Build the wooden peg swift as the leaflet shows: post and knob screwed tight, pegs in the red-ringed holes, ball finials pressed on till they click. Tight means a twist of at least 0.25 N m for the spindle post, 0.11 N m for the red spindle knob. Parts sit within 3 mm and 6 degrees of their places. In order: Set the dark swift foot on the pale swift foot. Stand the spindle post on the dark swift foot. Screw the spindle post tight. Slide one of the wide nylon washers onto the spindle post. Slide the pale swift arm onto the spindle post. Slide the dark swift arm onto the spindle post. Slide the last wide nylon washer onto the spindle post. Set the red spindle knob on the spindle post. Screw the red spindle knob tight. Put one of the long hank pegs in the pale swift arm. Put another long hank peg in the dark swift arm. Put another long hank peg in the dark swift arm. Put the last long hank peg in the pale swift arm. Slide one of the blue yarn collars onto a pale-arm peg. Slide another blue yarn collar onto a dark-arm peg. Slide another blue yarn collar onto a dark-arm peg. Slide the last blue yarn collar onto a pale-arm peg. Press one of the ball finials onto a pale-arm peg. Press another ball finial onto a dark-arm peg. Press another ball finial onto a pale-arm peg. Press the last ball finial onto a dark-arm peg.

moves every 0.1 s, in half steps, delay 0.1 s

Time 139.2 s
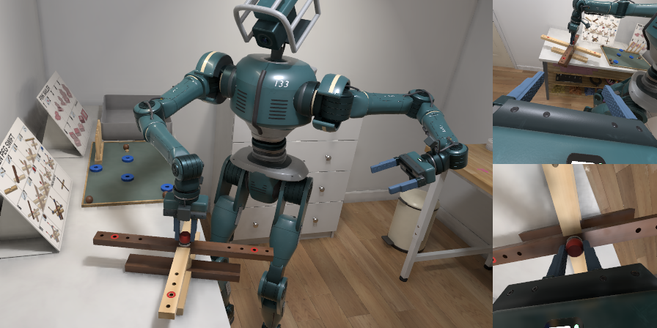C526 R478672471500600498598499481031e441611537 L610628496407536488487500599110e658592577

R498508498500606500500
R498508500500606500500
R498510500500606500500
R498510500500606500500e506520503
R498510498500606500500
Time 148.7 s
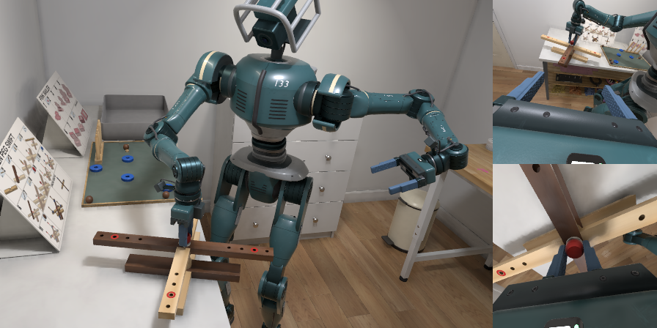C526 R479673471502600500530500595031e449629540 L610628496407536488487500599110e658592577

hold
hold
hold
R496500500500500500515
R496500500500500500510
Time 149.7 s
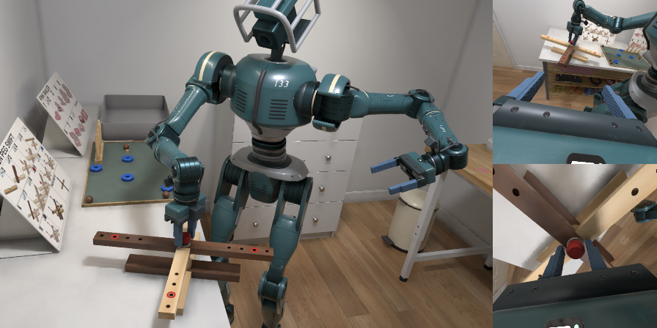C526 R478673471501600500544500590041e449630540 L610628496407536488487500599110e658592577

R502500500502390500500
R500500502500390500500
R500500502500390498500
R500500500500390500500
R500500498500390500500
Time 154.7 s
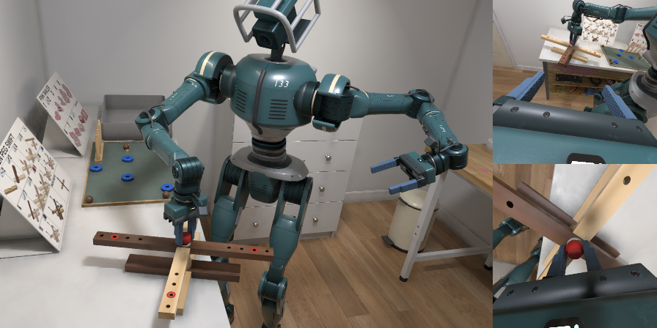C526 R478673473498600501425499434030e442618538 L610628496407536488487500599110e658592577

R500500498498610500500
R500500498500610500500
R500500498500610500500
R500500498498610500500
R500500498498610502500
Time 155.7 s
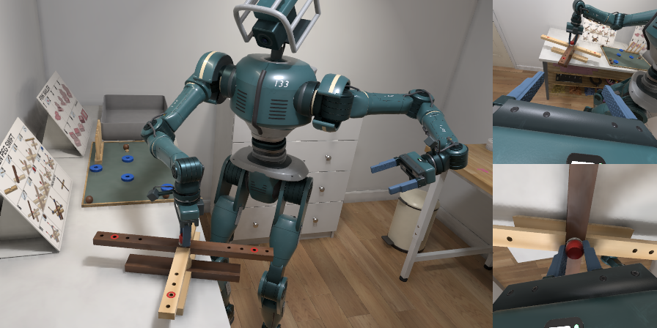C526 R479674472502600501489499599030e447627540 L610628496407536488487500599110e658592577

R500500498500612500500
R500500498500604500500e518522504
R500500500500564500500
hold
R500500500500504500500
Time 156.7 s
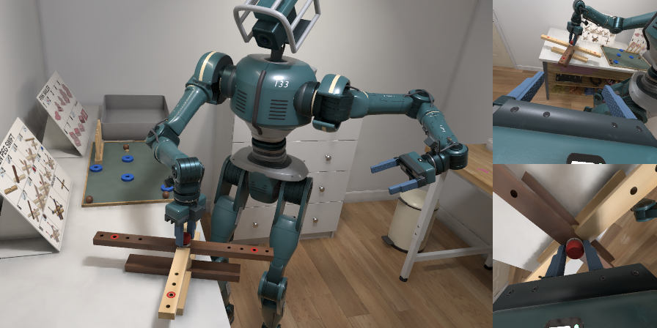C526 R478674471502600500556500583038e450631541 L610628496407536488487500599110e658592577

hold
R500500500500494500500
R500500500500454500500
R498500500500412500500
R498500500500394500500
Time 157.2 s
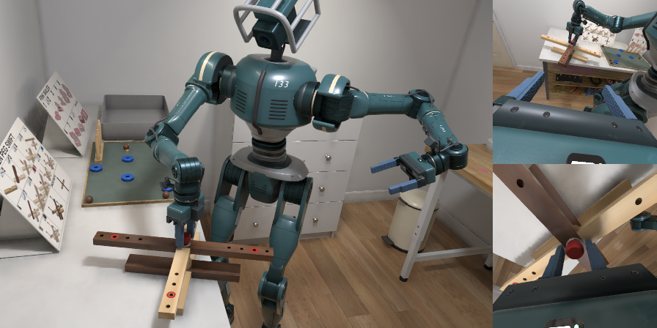C526 R479674471502600500525500597040e448629540 L610628496407536488487500599110e658592577

R500500500500390500500
R500500498500390500500
R500500498500390500500
R500500500500390500500
R500500502500390500500
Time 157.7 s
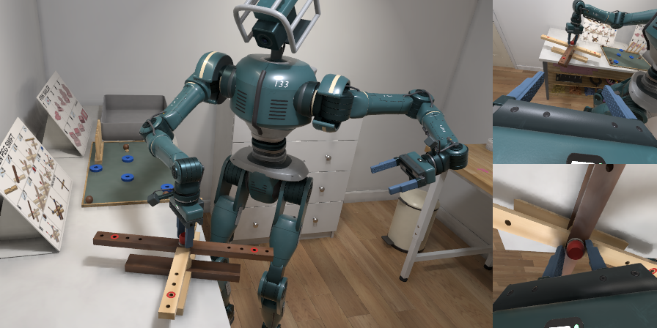C526 R479674472501600501437499578040e446625539 L610628496407536488487500599110e658592577

R500498500500390500500
R500498500500390500500e494490499
R500500500500390500500
R500502502500388500500
R500500500500390500500
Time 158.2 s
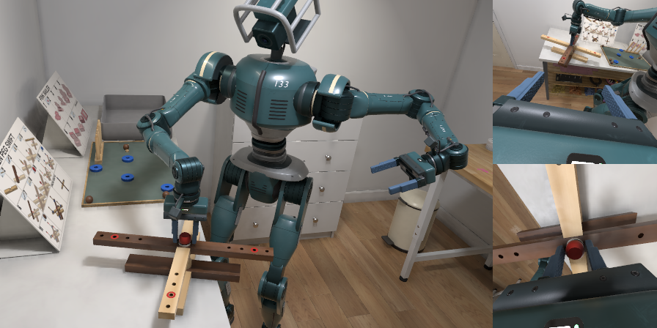C526 R479674472499600501403499474040e443620538 L610628496407536488487500599110e658592577

R500498500500390500500
R500500500500390500500
R500500500500390500500
R500500500502388500500
R500500500502388500500
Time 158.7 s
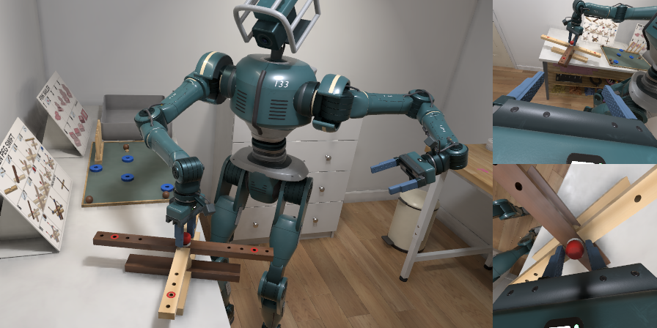C526 R478674472498600500474499404040e442616537 L610628496407536488487500599110e658592577

R500500498500390500500
R500500500500390500500
R500498500500390500500
R502500500500390498500e498494500
R500500500502390500500
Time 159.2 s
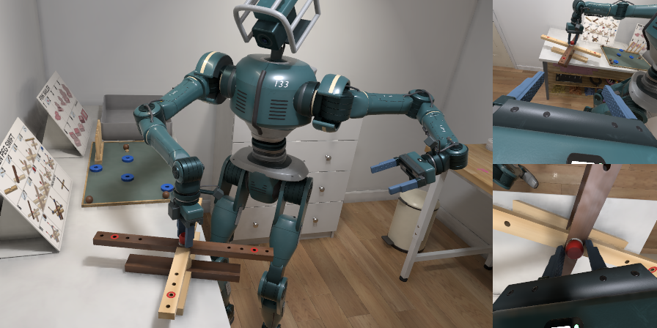C526 R478673472499600498562499421040e441613537 L610628496407536488487500599110e658592577

R498500500502390500500
R500500500500390500500
R500500500500398500500
R500500500500434500500
hold
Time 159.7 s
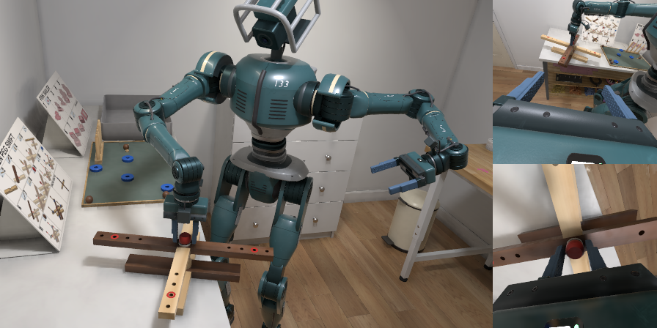C526 R478674471501600499599500510040e441610536 L610628496407536488487500599110e658592577

hold
hold
R500500500500500500460
hold
hold
hold
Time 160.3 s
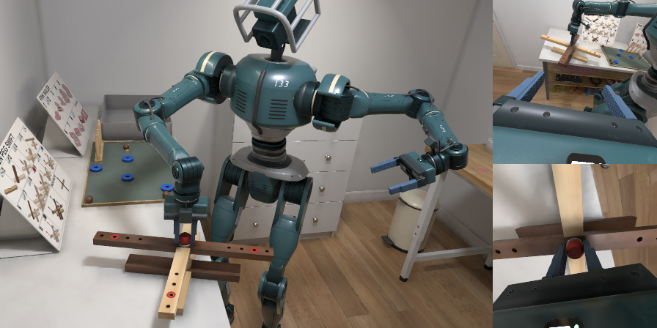C526 R478674471501600498599500512031e441610536 L610628496407536488487500599110e658592577

R500500500500526500500
R500500500500570500500
R500500500500600500500
R500502500500608500500e504516502
R500502500500610500500
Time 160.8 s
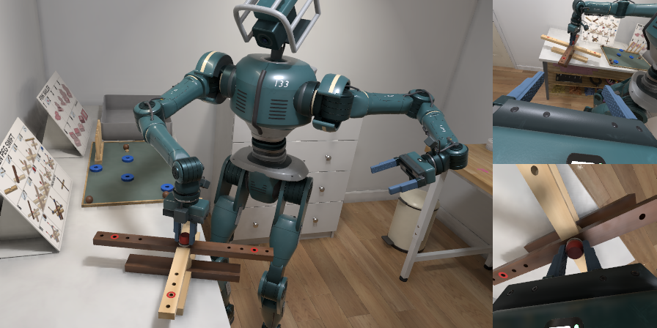C526 R478674472500600498591500458030e441612537 L610628496407536488487500599110e658592577

R500500498500610500500
R500502498500610500500
R500502498498610500500
R500502498498610500500
R500502498500612500500
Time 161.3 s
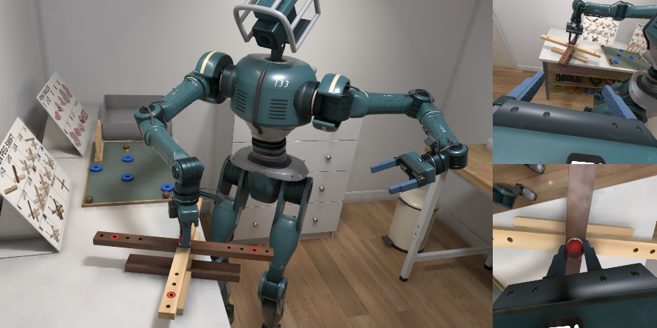C526 R478674472498600499510499401030e442615537 L610628496407536488487500599110e658592577

R500502498500612500500
R500502498498610500500e504518504
R500500498498610500500
R500500498500610500500
R500500498500610500500
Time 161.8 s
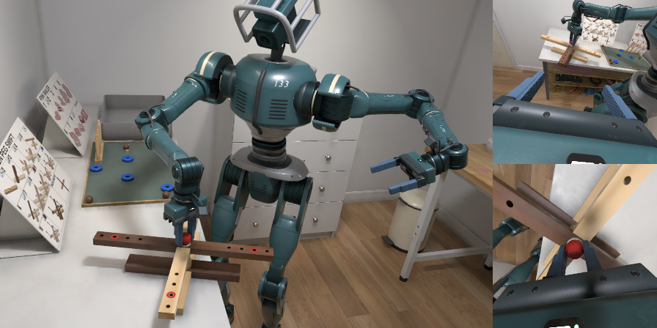C526 R478674473498600501426499433030e442618538 L610628496407536488487500599110e658592577

R500500498498612500500
R500500498498612500500
R500500496500610500500e512520503
R500500496500610500500
R500500498500610502500
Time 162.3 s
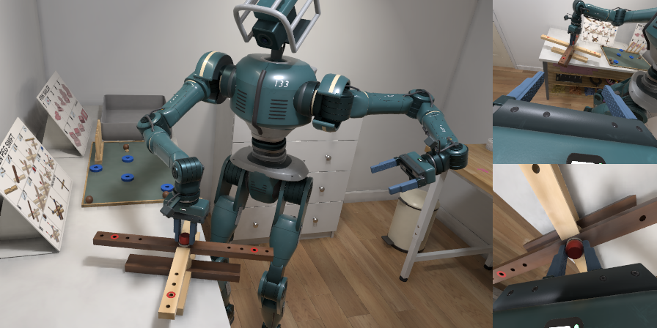C526 R479674472500600502405499530030e444622539 L610628496407536488487500599110e658592577

R498500498500610500500
R498500498500612500500
R498500498500612502500
R498500498500610502500
R498500498500610500500
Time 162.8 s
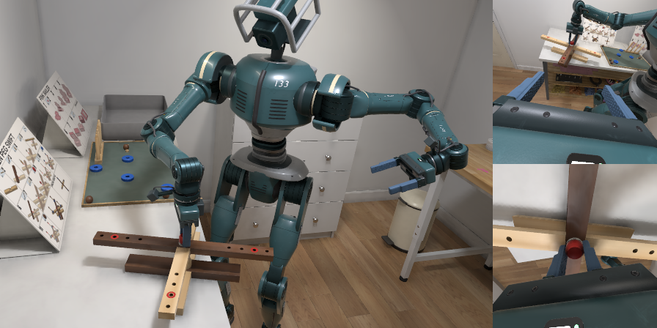C526 R479674472501600501478499598030e447627540 L610628496407536488487500599110e658592577

R498500498500610500500e518522504
R498500498500586500500
R498500500500542500500
hold
hold
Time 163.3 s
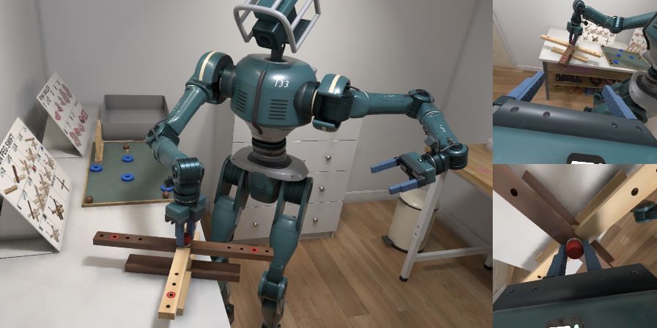C526 R479674471502600500556499583030e450631540 L610628496407536488487500599110e658592577

R498500500500500500515
R498500500500500500510
hold
hold
R502500500500492500500
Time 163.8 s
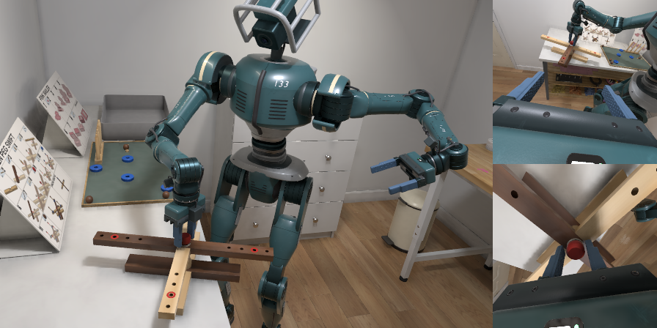C526 R478674471502600500556499583040e450631541 L610628496407536488487500599110e658592577

R502500498500454500500
R500500498500414500500
R500500500500396500500
R500502500500394500500
R500500500500392500500
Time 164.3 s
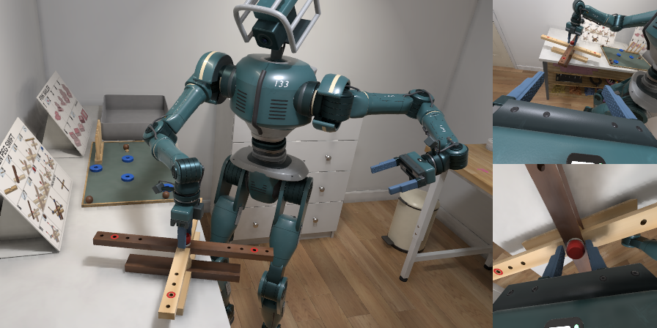C526 R479674471502600501495500600040e447627540 L610628496407536488487500599110e658592577

R500500502500392500500
R500500502500392500500
R500500500500392500500
R498498500500392500500
R500498500500392500500e494490499
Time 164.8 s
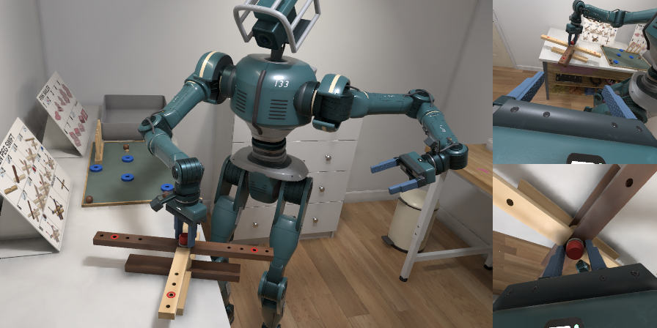C526 R479674472500600502418499557040e444623539 L610628496407536488487500599110e658592577

R500498500500394500500
R500500500500392500500
R500500500500392500500
R502500500500394500500
R500502500500394500500
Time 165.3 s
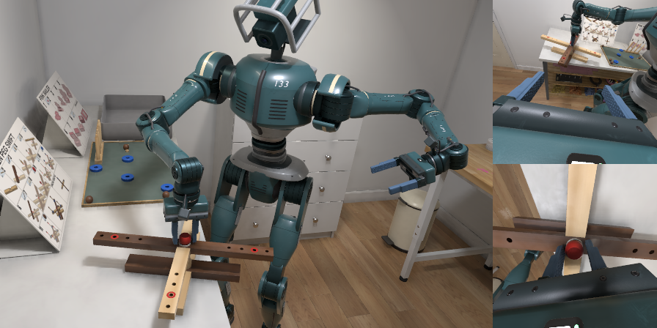C526 R478674472499600501408499460040e443619538 L610628496407536488487500599110e658592577

R500500500500392500500
R500500500500392500500
R500500500500392500500
R500500500500392500500
R500500500502400500500
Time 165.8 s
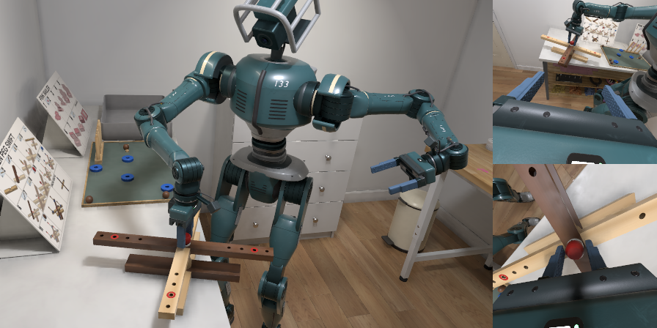C526 R478674472498600499486499401040e441615537 L610628496407536488487500599110e658592577

R500500500502438500500
R500500500500478500500
R500500500
hold
R500500500500500500493
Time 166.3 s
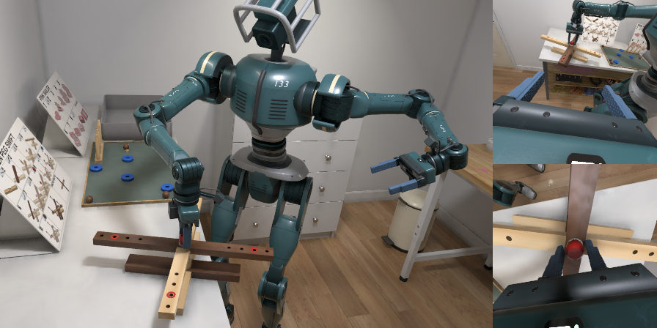C526 R478674472498600499533499406040e441614537 L610628496407536488487500599110e658592577

hold
hold
R500500500500500500493
hold
hold
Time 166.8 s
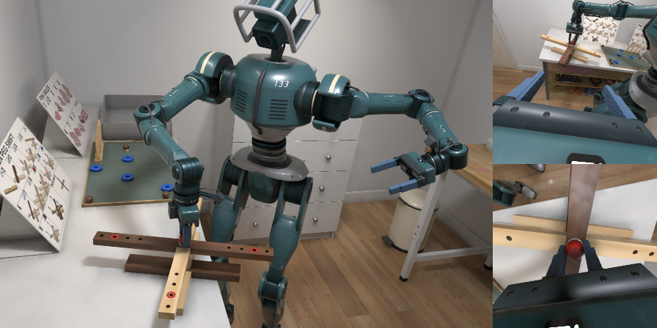C526 R478674472498600499533499406031e441614537 L610628496407536488487500599110e658592577

R500500500500508500500
R500500500500542500493e504512502
R500500500500580500504
R500500498500596500500
R500500498500600500500
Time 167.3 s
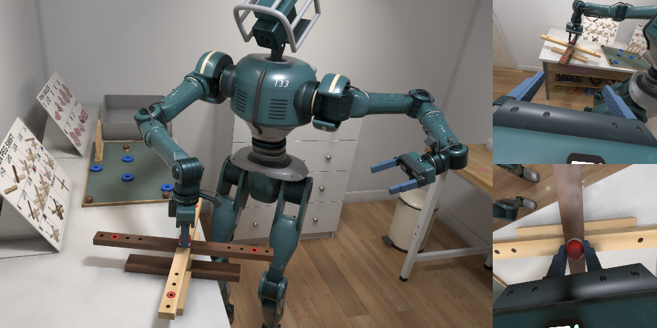C526 R478674472498600499503499400031e442615537 L610628496407536488487500599110e658592577

R500500498500600500500
R502500498500600500500
R500500498498600500500
R500500498498600500500
R500500498500600500500
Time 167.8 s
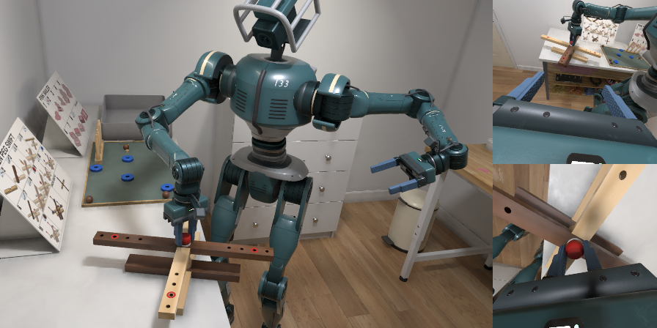C526 R478674472498600501421499439031e443618538 L610628496407536488487500599110e658592577

R502500498500600500500
R500500498498600500500
R500498498498598500500e507522505
R500498498500600500500
R500498498500600500500
